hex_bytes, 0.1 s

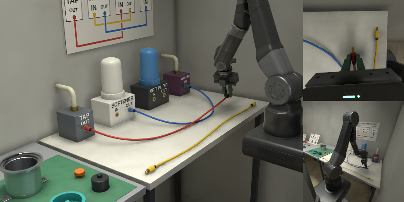R 361 569 1802, 19 94 28, 84 0 -55, 16. Camera 640, -1 31 95, 100 3 0

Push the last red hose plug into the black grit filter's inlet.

7CC7BA7E78337FC760FF4
